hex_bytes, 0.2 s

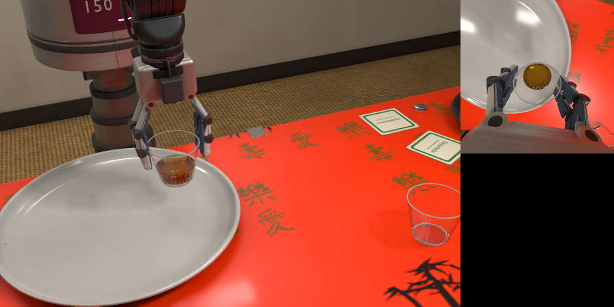R -111 453 743, 1 100 0, 94 -1 34, 84. Camera 570, -2 53 85, 100 4 0

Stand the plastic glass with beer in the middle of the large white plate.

7E16798358008008004E9
